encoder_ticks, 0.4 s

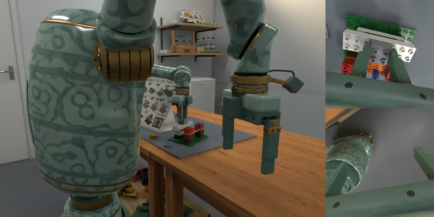R joints 14 138 -24 144 125 -50 46, 294 -373 205, 0 0 -100, 0 -100 0, 110. L joints 86 65 -88 117 -131 98 -35, 439 303 102, 1 -1 -100, 84 54 0, 30. Torso joints 256. Base. Camera 11 -742 386, 29 93 -20, 95 -30 -1
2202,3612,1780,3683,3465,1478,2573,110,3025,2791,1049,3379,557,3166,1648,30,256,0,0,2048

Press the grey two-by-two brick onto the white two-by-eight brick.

2197,3613,1787,3681,3467,1477,2574,110,3005,2785,1045,3366,551,3142,1654,21,256,0,0,2048
